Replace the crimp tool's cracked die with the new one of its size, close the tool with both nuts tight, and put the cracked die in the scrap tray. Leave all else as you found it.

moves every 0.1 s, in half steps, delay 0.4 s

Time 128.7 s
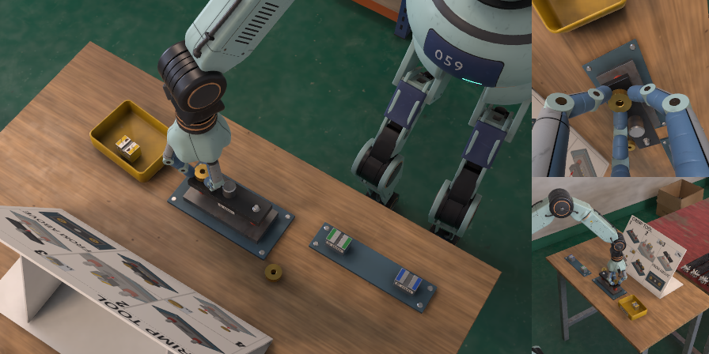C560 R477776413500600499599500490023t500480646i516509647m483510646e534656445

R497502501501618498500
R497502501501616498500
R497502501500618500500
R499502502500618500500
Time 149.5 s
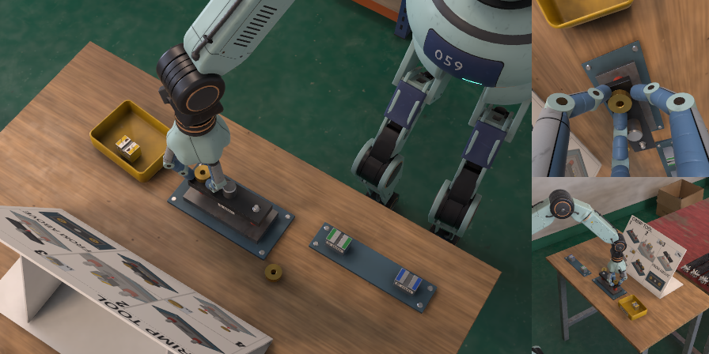C560 R477777413500600500600500508026t500480648i519511647m481511647e534657445

R500500500500610500500t500513495i490495494m513492494
R501498498500614500500t500513495i488494494m513490494
R501498498500614500500t500512495m513490493
R500498500500614500500
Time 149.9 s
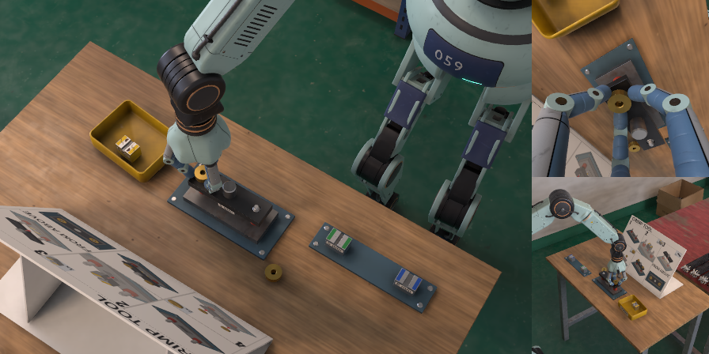C560 R477777413500600500599500484024t500480647i517509647m482511647e534657445

R500498500500614500500m512490493
R498498499500614500500
R498498499500614500500
R498498499500612500500
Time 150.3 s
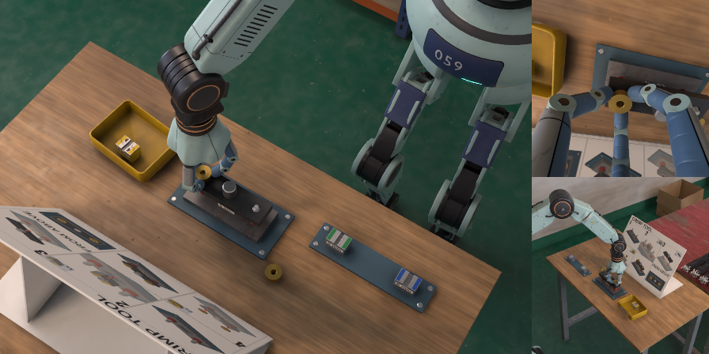C560 R477777413500600500553500415022t500481647i516509646m483511647e534657445

R501500498500616500500t500511495i486496493m510488493
R501498498500614500500
R500498500500612500500
R500498500500614500500
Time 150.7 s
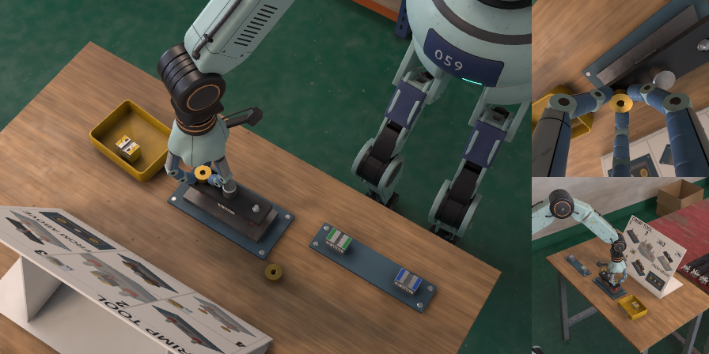C560 R477777413500600500472500404022t500482647i517508647m484512646e534657445

R500498500500614500500
R499498502500612500500i489494494
R499498502500614500500
R501498503500614500500
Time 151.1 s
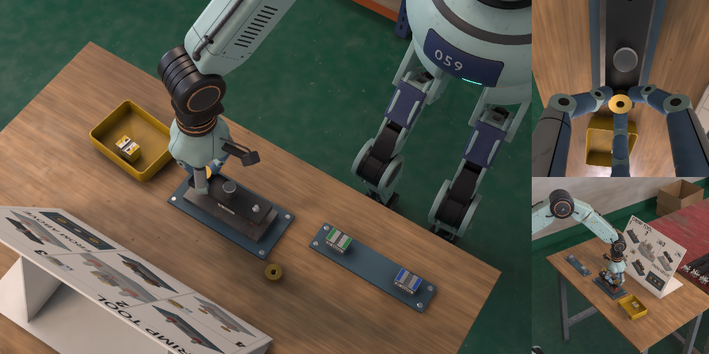C560 R477777413500600500409500459022t500482647i516509646m482510647e534657445

R501498503500614500500
R502498501500614500500
R502498501500612500500
R502498501500614500500
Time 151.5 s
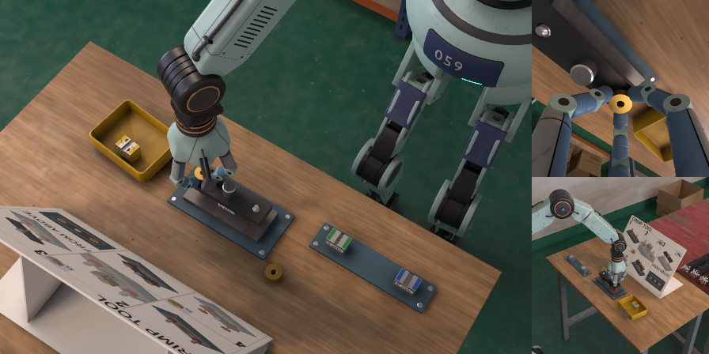C560 R477777413500600500409500541022t500481647i516509646m482510646e534657445

R502498501500614500500
R502498501500614500500
R502498501501614498500
R502498501501606498500t500509497i490496496m508492496
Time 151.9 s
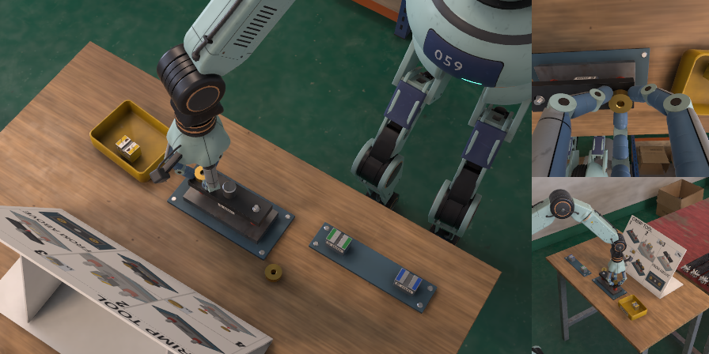C560 R476777413500600500470500595022t500481647i517509646m483510646e534657445

R502498501500568500500t500503499i497499499m503497499
Rt500499500i501501500m499501500
Rt500497500i503502500m497502500
Rt500495500i504503500m496502500
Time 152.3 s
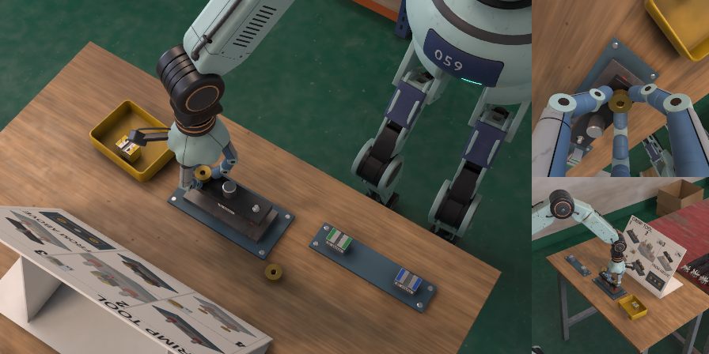C560 R476777413501600500552500585022t500481647i516509646m482510646e534657445

Rt500492499i506504500m494503500
Rt500494499i504503500m497502500
Rt500497499m498501500
hold
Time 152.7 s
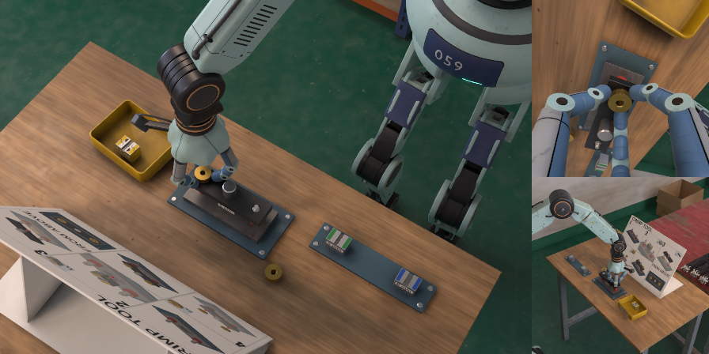C560 R477777413500600499568500574027t500478648i519510646m481512647e534657445

Rt500501500
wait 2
R500490500502454501500
R500484500502408501500
R500488500500388500500
R502496501501386498500
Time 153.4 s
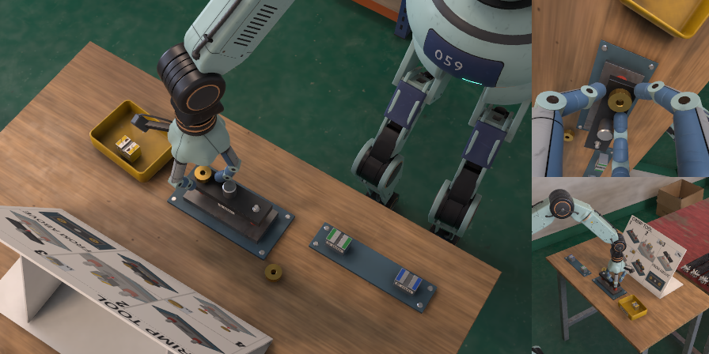C560 R477777413500600499567500574038t500473647i523513646m477514647e534657445

R500500500501386498500
R499500497500388500500
R500500500498388499500
R500500500500386500500
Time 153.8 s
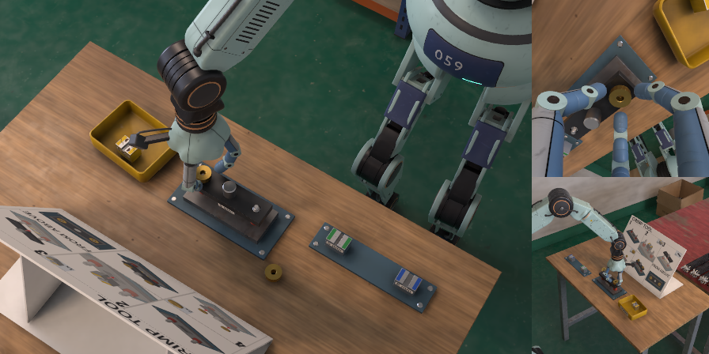C560 R477775413500600500520500598038t500473647i523514646m477514647e535656445

R500500500500388500500
R500500500500388500500
R499500502500388500500
R500500500500388500500
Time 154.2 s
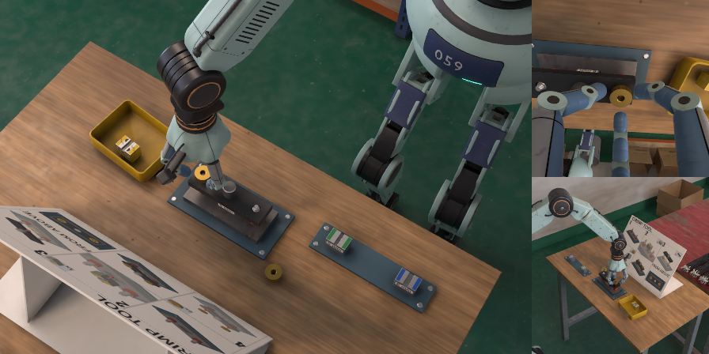C560 R477775413500600500439500580038t500473647i523514646m477514647e535656445

R500500500501388498500
R500500500501386498500
R500500500500388500500
R500500500500388500500
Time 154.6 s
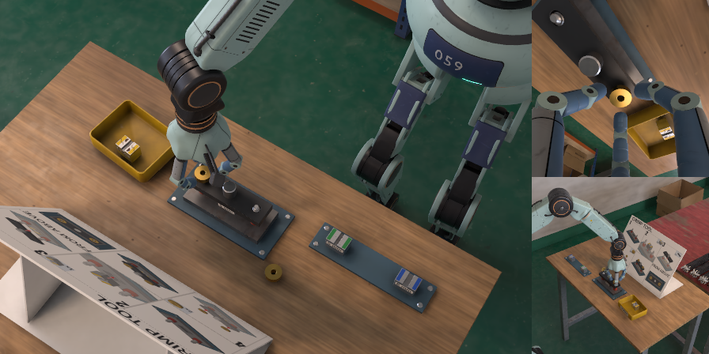C560 R477775413500600500400500508038t500473647i523514646m477514647e535655445

R500498500500388500500
R500498500500388500500
R500500500500388500500
R500502500501388498500
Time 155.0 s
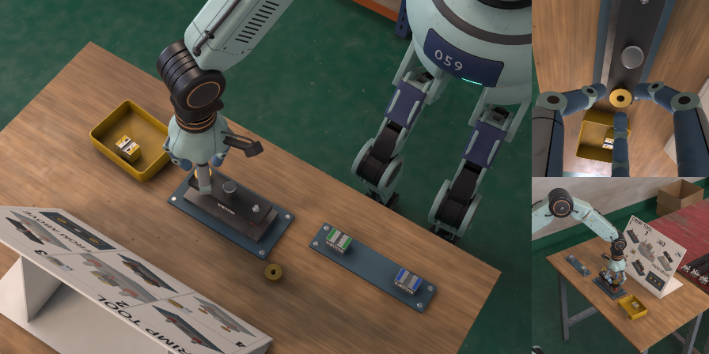C560 R477775413500600500428500430038t500473647i523514646m477514647e535656445

R500508500501386498500
R500514500500394500500t500505500i496497500m505497500
R500512500499434502500
R500504500500478500500t500505500
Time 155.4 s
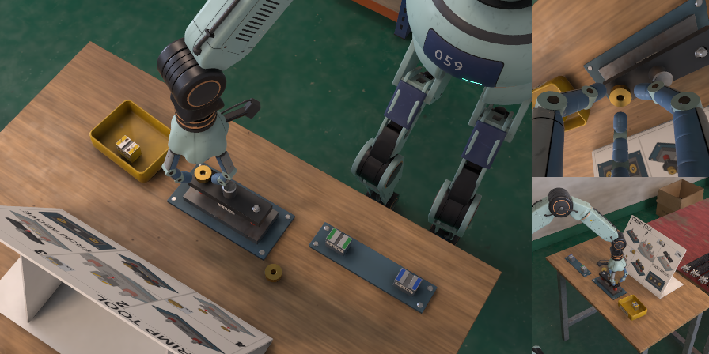C560 R477775413500600500503500400038t500473647i523514646m477514647e535655445

R500500500500496500500t500505500i496498500m505497500
Rt500505500i496498500m505497500
Rt500505500i496498500m502498500
R500500500500508500500t500502499i498499499m503498498
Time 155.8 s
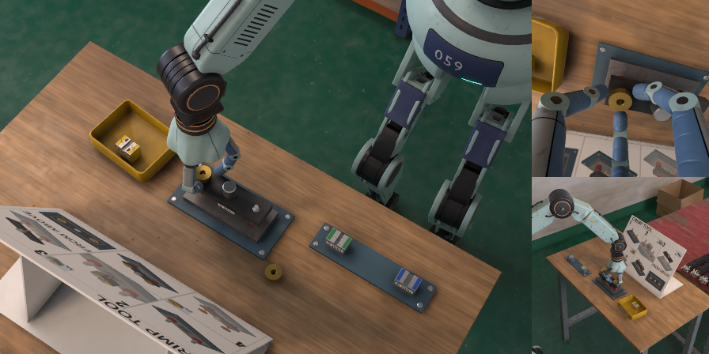C560 R477777413500600500567500426031t500476647i521512647m480512647e534657445

R500500500500546500500t500505497i493496497m508495496
R500502500500584500500t500507496i491495495m511493494
R500502500500602500500t500508497
R500500500500608500500t500508497i489495495m511493495
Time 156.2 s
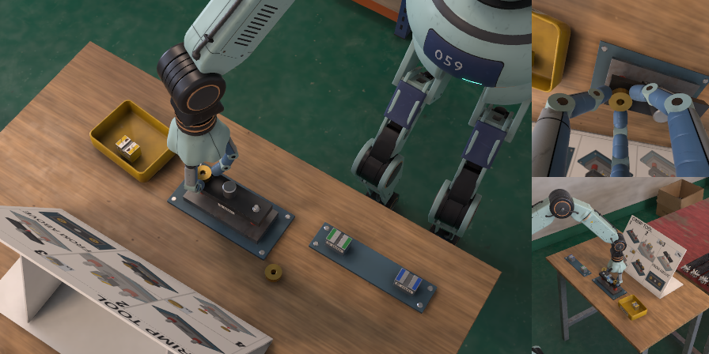C560 R477777413500600500569500428025t500480647i518510647m482510648e534657445

R500500500500608500500t500509496i488495494m512492494
R500500500500608500500t500510496
R500500500500608500500t500506497i491498496m508493496
R500500500500608500500t500507497i490496496m509493495
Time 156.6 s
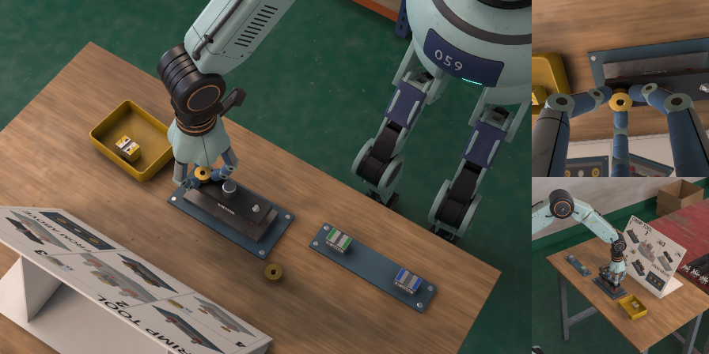C560 R477777413500600500523500403023t500481646i518509646m483510647e534657445

R500500500500606500500t500508496i489495495m511492494
R500498500500608500500t500510496i487494494m512492494
R500498500500606500500
R500498500500606500500
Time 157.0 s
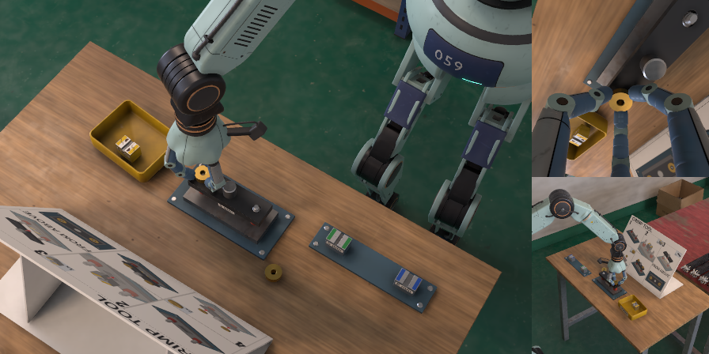C560 R477777413500600500446500416023t500481646i517509646m484510647e534657445

R500498500500608500500
R500500500500608500500
R500500500500608500500
R500498500502606501500
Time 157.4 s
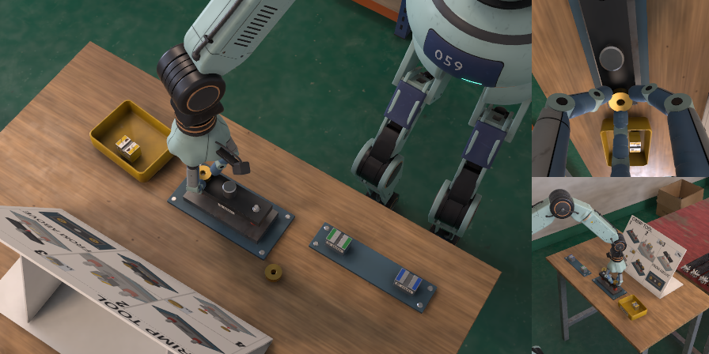C560 R477777413500600500402500480022t500481646i517509646m484510647e534657445

R500498500502608501500t500506497i490499496m506491496
R500498500499600502500t500505498i493500497m504494497
R499498502499562502500t500502499i497501499m501497499
R500498500500522500500t500499500i502500500m500501500
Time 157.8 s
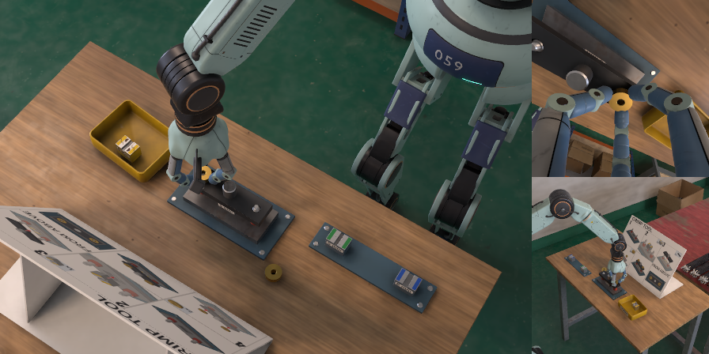C560 R477777413501600500418500557022t500481646i518508646m485512647e534657445

Rt500497500i504501500m498502500
R500500500t500495500i505502500m496502500
Rt500494500i505505501m493501500
Ri503504501m494500500
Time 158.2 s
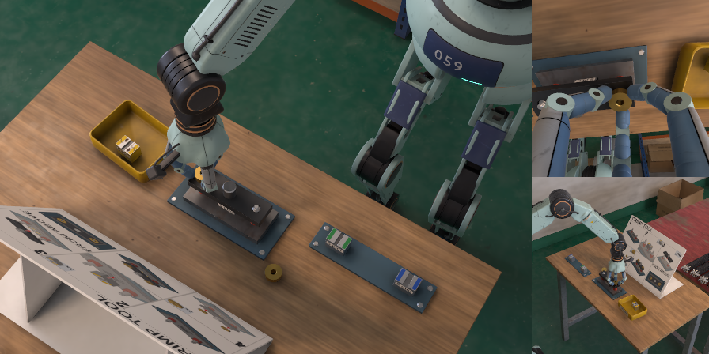C560 R476777413500600500470500595023t500480647i518507646m484513647e534657445

Ri501504501m496499500
Ri500502500
hold
hold
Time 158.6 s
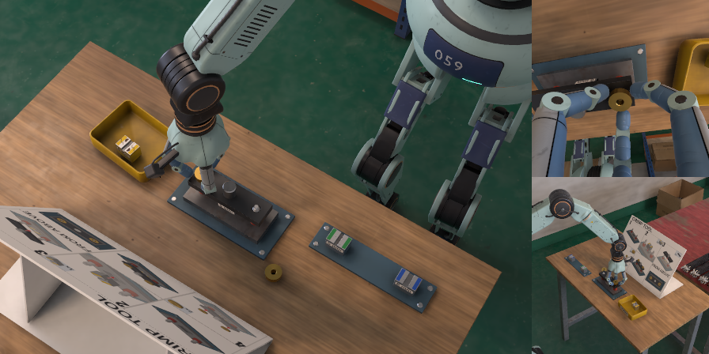C560 R476777413500600500472500596033t500475647i523509646m481515647e534657445

hold
R500502500t500505500i495498500m505497500
hold
Rt500505500m505497500
Rt500505500i495497500m505497500
Rt500505500i496497500m505497500
Rt500505500i496497500m501499499
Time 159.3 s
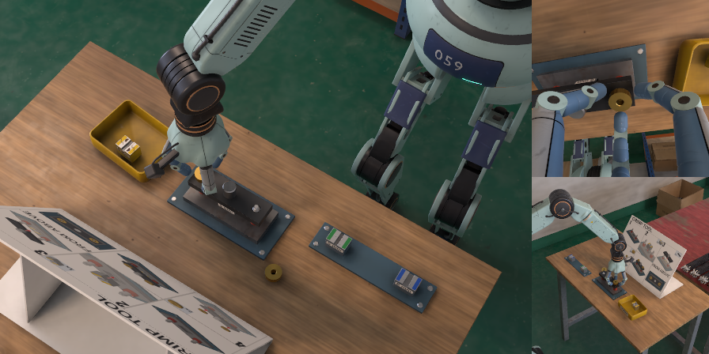C560 R477777413500600500472500596036t500474647i523513647m478514647e534657445

Rt500504498i495497498m506496497
R500502500500506500500t500512494i485492492m516490491
R502504501500512500500t500515492i481489488m521487488
R502502501500514500500
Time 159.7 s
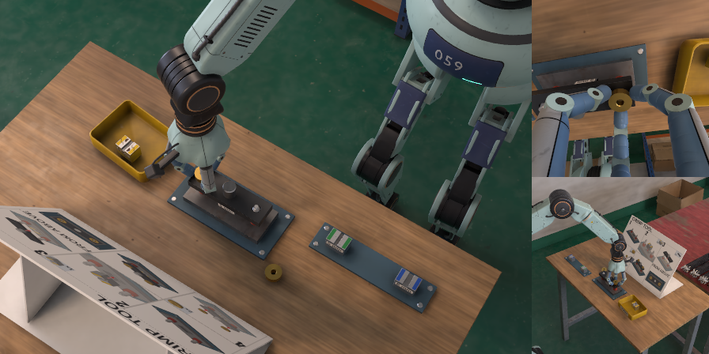C560 R477777413500600500472500596025t500480647i518510647m482511648e534657445

R502502501500514500500m519488489
R502502501500514500500
R501502498500514500500t500515492i480491488m519487488
R501502498500514500500t500518491i477490486m521486486
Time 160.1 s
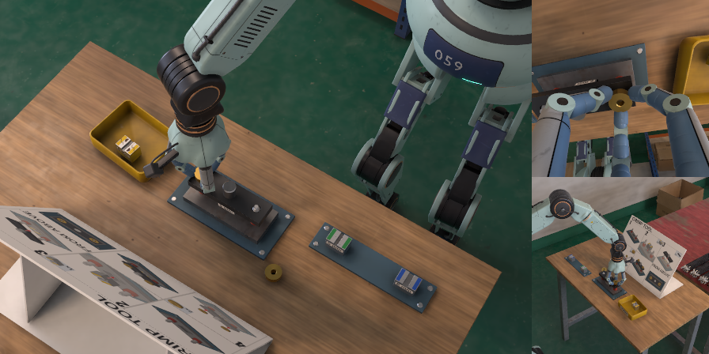C560 R477777413500600500476500597022t500481646i517509646m484510647e534657445

R501502498500514500500t500519490i474488484m523484484
R500502500500514500500t500520490i473488484m524483484
R500502500500514500500i472489483
R500502500500514500500m523482484
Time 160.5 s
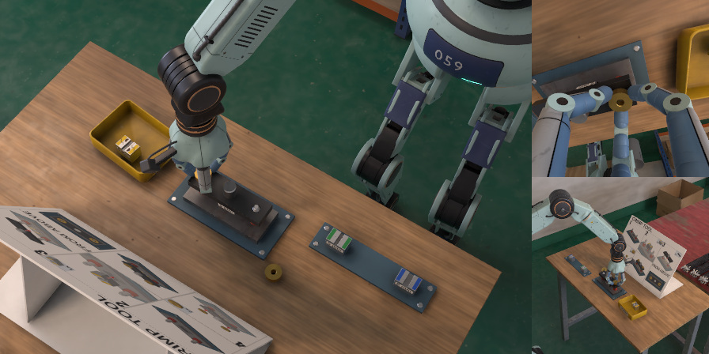C560 R477777413500600500486500599022t500481646i517508646m484510646e534657445

R500500500500514500500
R500500500500514500500i471491483m521481484
R500500500500516500500
R500500500500516500500i470493484m520480485
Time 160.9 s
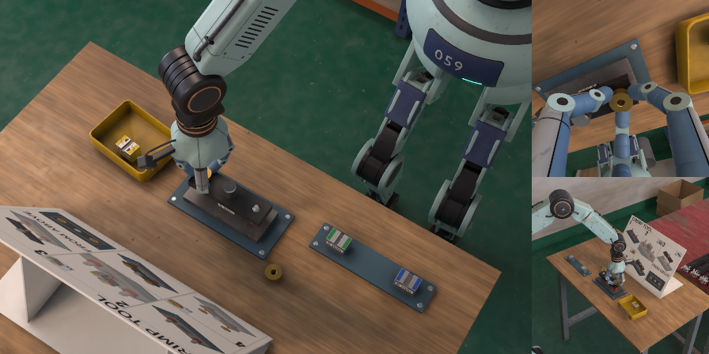C560 R477777413500600500496500600021t500482646i518507646m486511646e534657445

R500500500500516500500i469494483m519479485
R500500500500516500500
R500500500500514500500
Ri468494482m518477484
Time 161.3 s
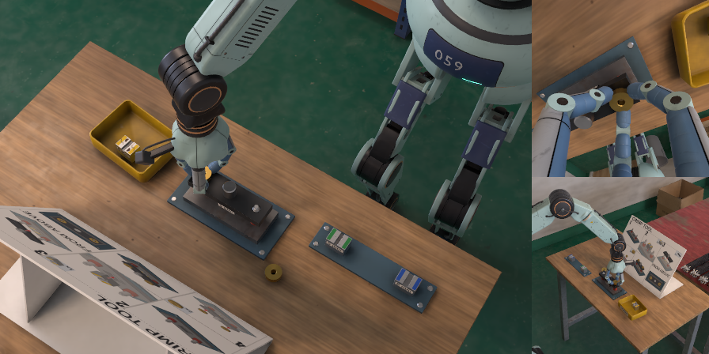C560 R477777413500600500506500600021t500482646i519506646m487512646e534657445

R500500500500504500500
Rt501520489i468495482m517475484
hold
Rt501515492i475493487m516483488
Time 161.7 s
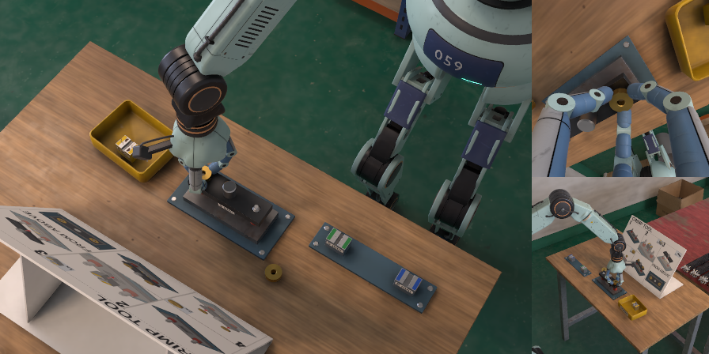C560 R477777413500600500517500599021t500482646i519506646m488513646e534657445

Rt500505498i491499497m505493497
R501494498500500500500t500499500i501500500m499500500
R504474498500494500500t500497500i503502500m497501500
R507456493500480500500t500499500i500501500m499500500
R526462469500444500500t500498500i501501500m498501500
R542480443500408500500t500494500i504504500m493502500
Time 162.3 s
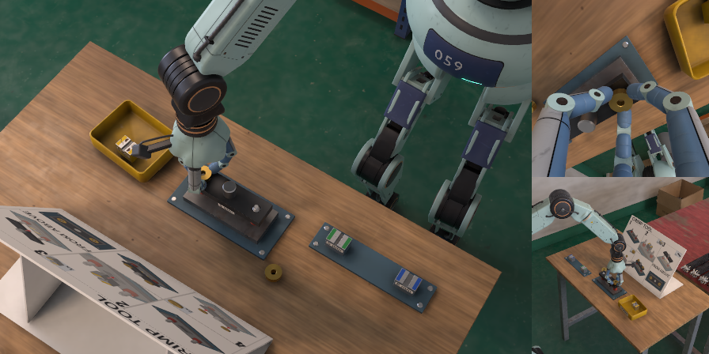C560 R477777413500600500518500598022t500481646i519506646m487513646e534657445

R555494426501390498500t500493500i504505500m491501500
R559500419501384498500i503505500m492500500
R562502418500386500500
R566502419500384500500t500498500i501502500m497500500
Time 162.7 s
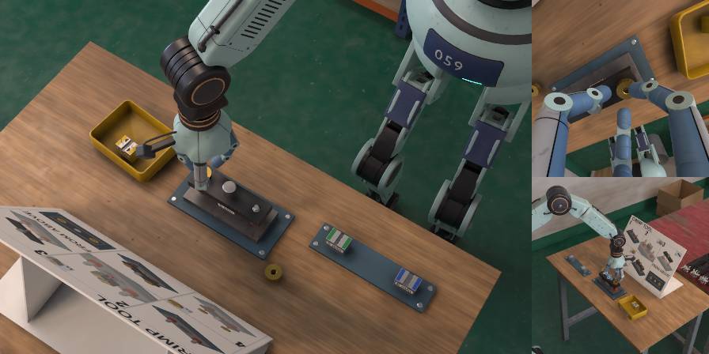C560 R479771410500600500497500600026t500479646i521508646m485514646e537653444

R559506426500386500500
R550518434498386499500
R537536448499388497500i500501500
R527550463501392498500
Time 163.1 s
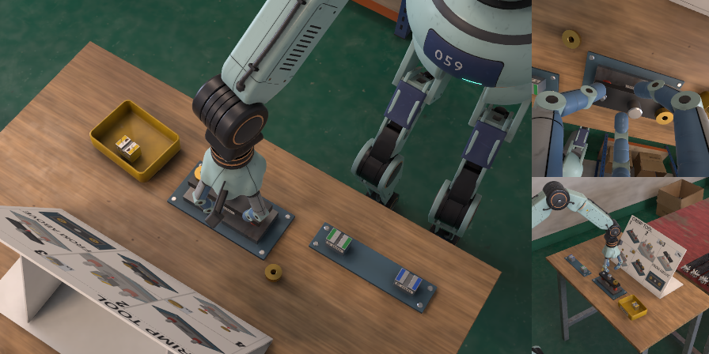C560 R492770393500600501423500564039t500472646i524513646m477515646e544653436

R514552478498412499500
R506546490498434499500
R499528497500464500500
hold
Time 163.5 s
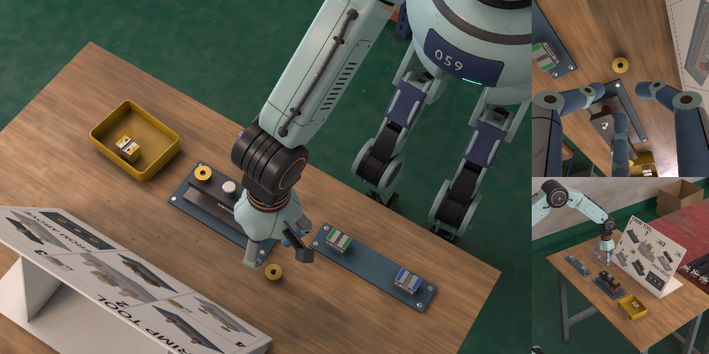C560 R503774379500600501401500484042t500471646i525514646m475515646e549657429

hold
hold
hold
R500514500
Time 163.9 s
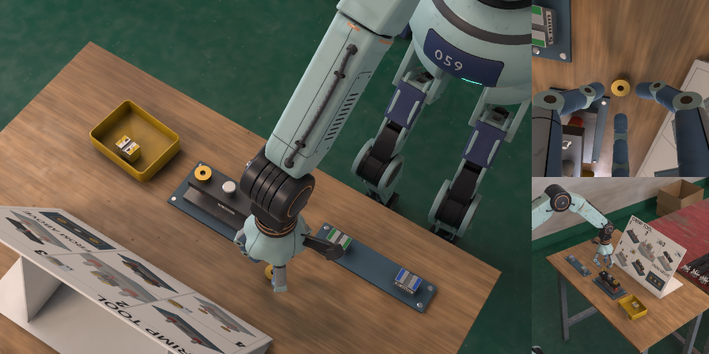C560 R505784376500600501421501438042t500471646i525514646m475515646e548663425

R498530499497500501500
R498532499
R499528502
R500524500
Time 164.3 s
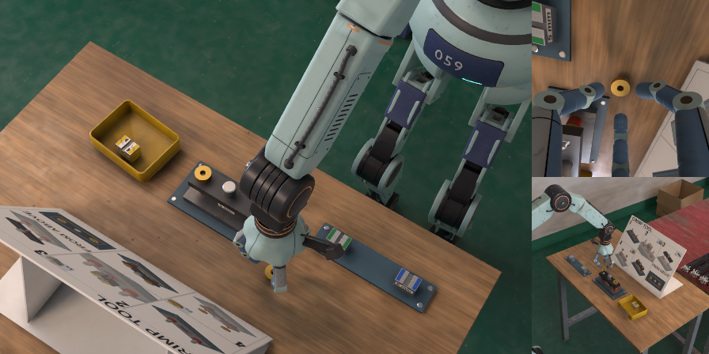C560 R505784376500600501422501438042t500471646i525514646m475515646e548663425

R498522499
hold
R500504500
hold
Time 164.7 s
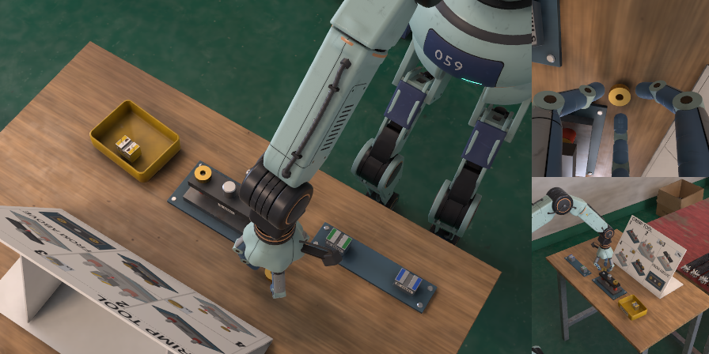C560 R505790376500600500422500438042t500471646i525514646m475515646e546667424

hold
hold
R501498503t500504500i496498500m503498500
hold
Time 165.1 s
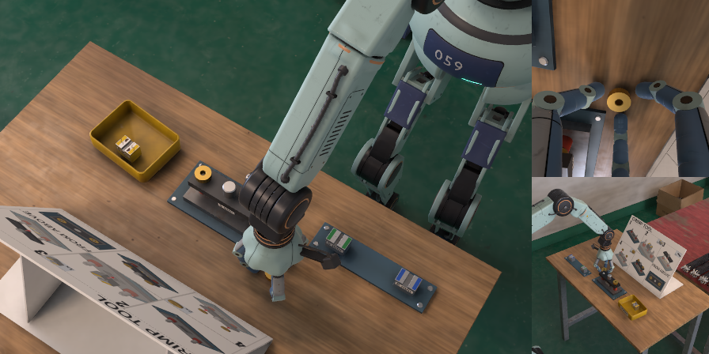C560 R505793376500600500422500438042t500471646i525514646m475515646e546669423

Rt500504500i496498500
Rt500504500i496497500m503498500
Rt500504500i496497500m503498500
Rt500504500i496497500m503498500
Rt500504500i496498500m503498500
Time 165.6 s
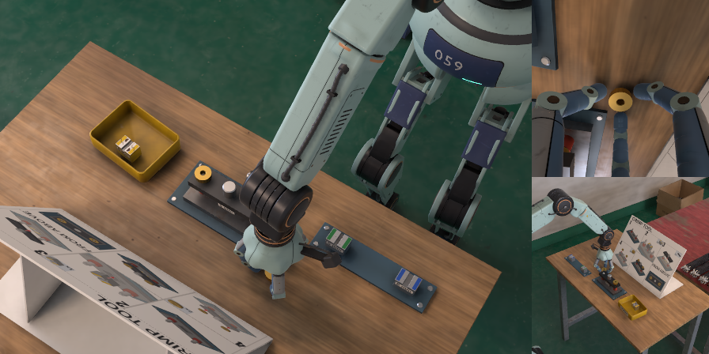C560 R505792376500600500422500438036t500474646i522513646m477514646e546669423

Rt500504500i499500500m503498500
Rt500499500m503498500
Ri501500500m504498501
R500498500t500503499i496497498m502499499
